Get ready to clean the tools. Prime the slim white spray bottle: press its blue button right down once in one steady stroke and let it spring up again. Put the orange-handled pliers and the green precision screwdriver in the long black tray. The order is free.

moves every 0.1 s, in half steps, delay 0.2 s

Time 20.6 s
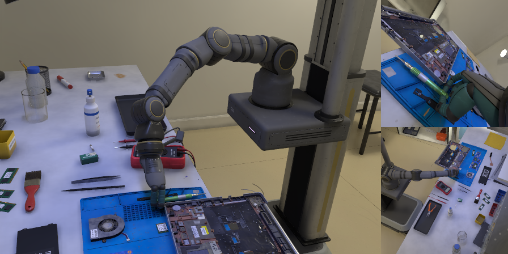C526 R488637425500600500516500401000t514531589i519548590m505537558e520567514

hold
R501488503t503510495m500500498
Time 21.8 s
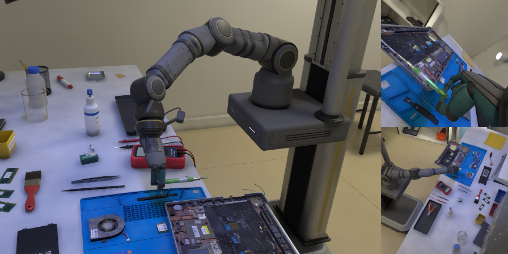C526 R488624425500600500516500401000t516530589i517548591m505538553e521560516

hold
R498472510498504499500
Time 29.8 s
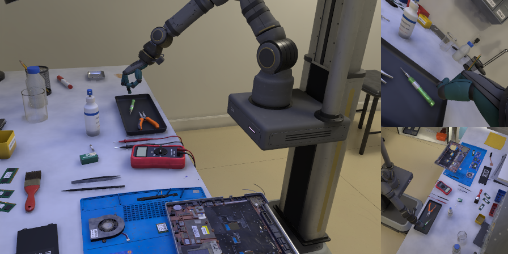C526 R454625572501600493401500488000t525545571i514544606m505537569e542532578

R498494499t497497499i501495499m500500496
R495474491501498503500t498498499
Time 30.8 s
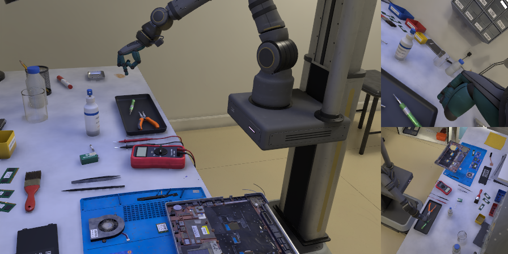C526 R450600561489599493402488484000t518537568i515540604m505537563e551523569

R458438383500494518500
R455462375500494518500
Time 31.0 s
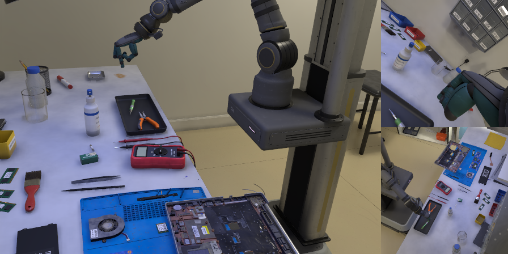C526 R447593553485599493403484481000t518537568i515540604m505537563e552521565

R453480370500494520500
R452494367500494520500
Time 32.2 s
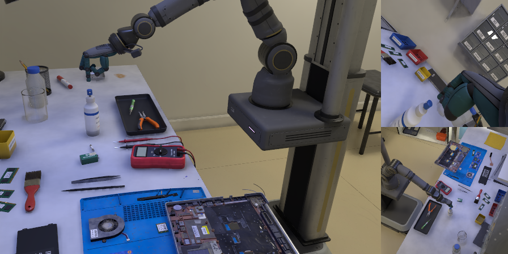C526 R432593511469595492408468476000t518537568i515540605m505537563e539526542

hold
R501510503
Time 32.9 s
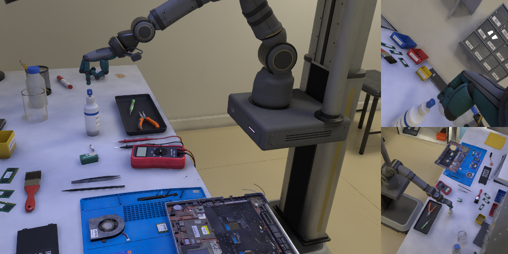C526 R432596511469595492408468476000t518537568i515540605m505537563e538526542

R499532502
R499532502
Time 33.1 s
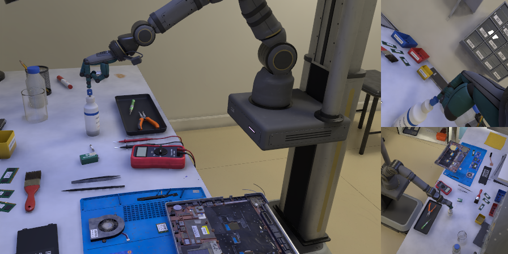C526 R432599511469595492408468476000t518537568i515540604m505537563e537527541

R499528502
hold
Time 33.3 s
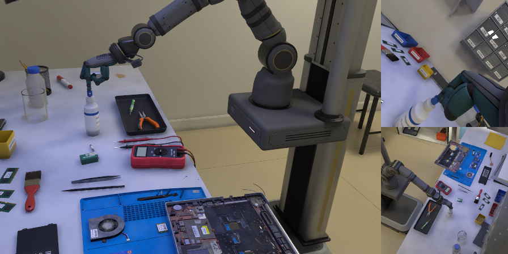C526 R432600511468594491409467476000t518537568i515540605m505537563e536527541

hold
hold
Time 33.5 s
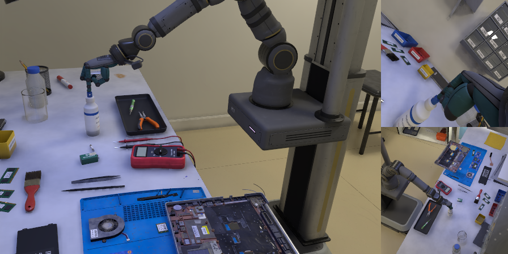C526 R432600511468594491409466476000t518537568i515540605m505537563e536528541

R499500502
R499476502
R501440503
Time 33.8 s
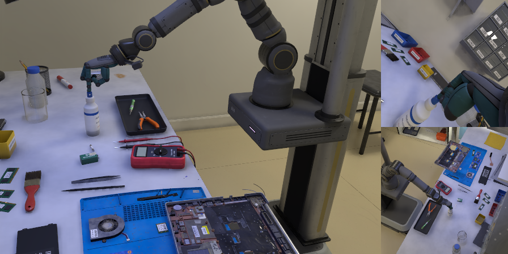C526 R432600511468594491409466476000t518537568i515541605m505537563e536528541

R509408504
R537390511
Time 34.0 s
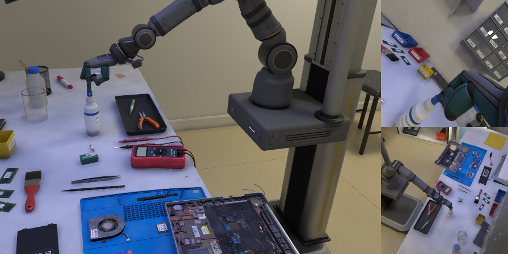C526 R432598511469595491408468476000t518537568i515540605m505537563e538527542

R569394517
R601418525
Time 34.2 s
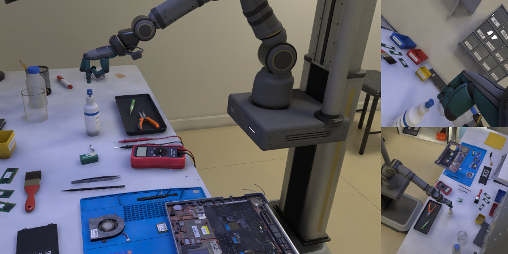C526 R433589511469595491408468476000t518537568i515540605m505537563e542524543

R616444530
R618466531
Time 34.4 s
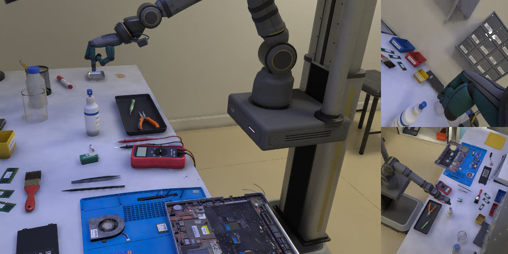C526 R440582513468595491409467476000t518537568i515540605m505537563e550520545

R609476527
R589484522
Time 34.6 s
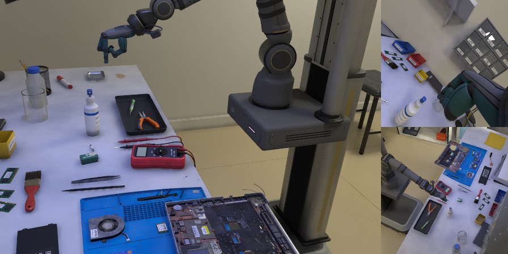C526 R450578515468594491409467476000t518537568i515540605m505537563e560517546

R571488518
R545492512
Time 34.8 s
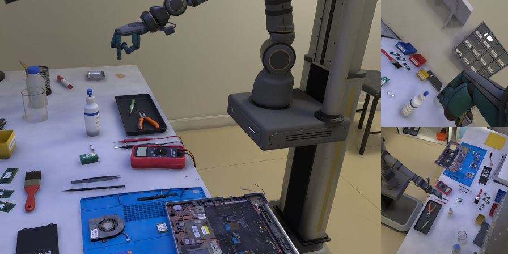C526 R458576517468594491409467476000t518537568i515540605m505537563e568515546

R523496508
hold
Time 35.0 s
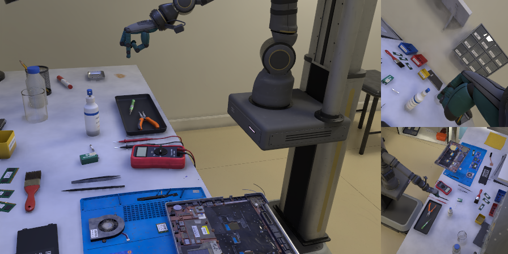C526 R462576519468594491409467476000t518537568i515540605m505537563e573515546

hold
R499500502500500500500
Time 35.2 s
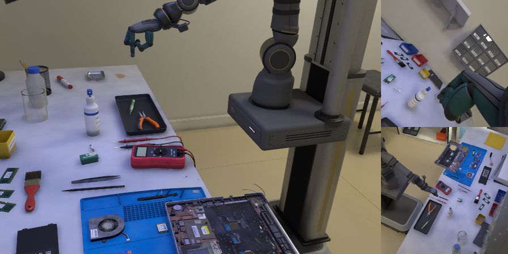C526 R463576519469595492408468476000t518537568i515540605m505537563e574515546

hold
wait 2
Rt500500502i499503501
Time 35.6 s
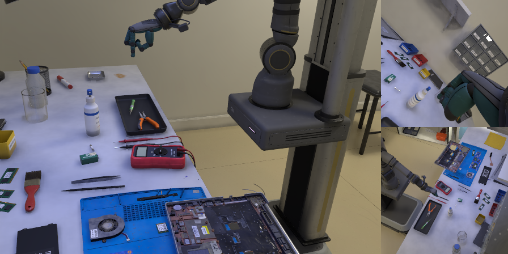C526 R463575519469595492409467476000t518537568i515540605m505537563e574515546

Rt499498515i499515503m500500509
Rt497484532i500528504m499509527
Rt496464534i501542499m498532539
Rt496455522i503533498m499550532
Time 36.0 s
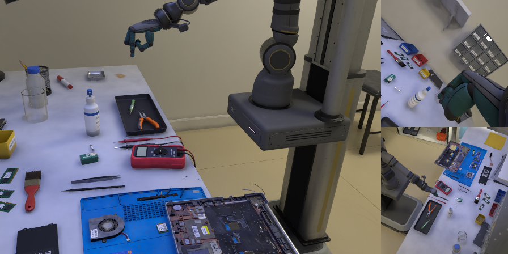C526 R463575519469595492409467476000t517537575i514547606m505536568e574515546

Rt498467507i504525496m500539517
Rt499482499m500524503
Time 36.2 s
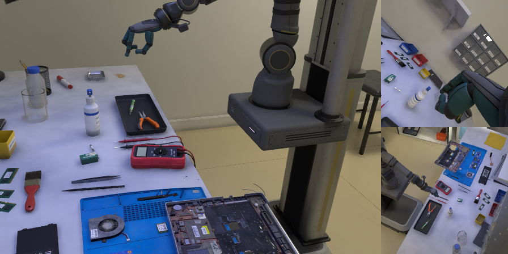C526 R463575519469595492409467476032t514517602i514571608m503552597e574515546

Rt500492499m500511500
hold
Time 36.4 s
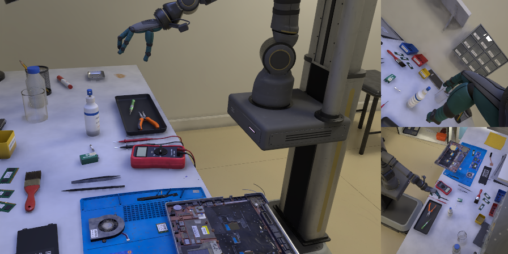C526 R463576519469595492409467476075t513495605i517583606m504581606e574515546

Rm500504500
hold
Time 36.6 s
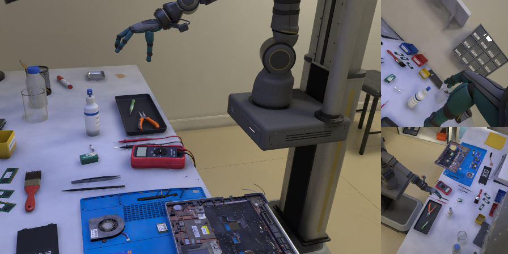C526 R463575519469595492409467476081t513491604i518588605m503587605e574515546

hold
hold
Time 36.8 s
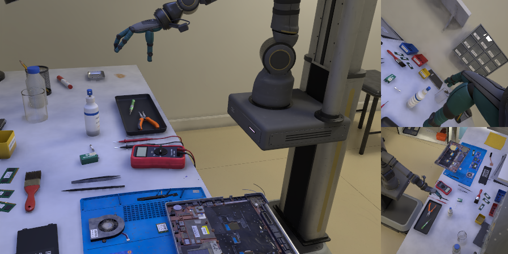C526 R463575519469595492409467476081t513489603i518589604m503589605e574515546

hold
hold
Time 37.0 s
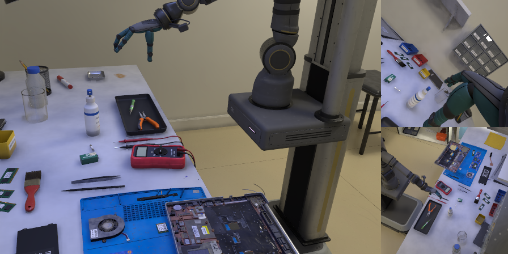C526 R463575519469595492409467476081t513489603i518589604m503589605e574515546

hold
hold
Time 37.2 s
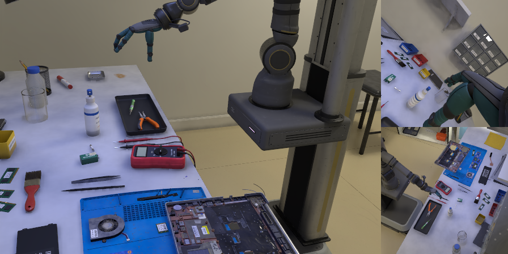C526 R463576519469595492409467476081t513489603i518589604m503589605e574515546

hold
hold
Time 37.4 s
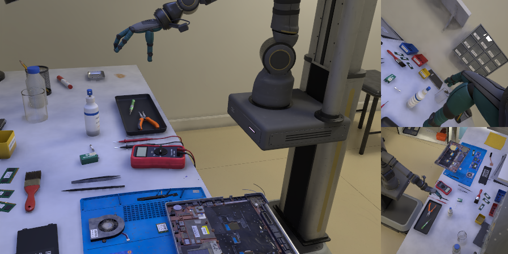C526 R463576519469595492409467476081t513489603i518589604m503589605e574515546

done
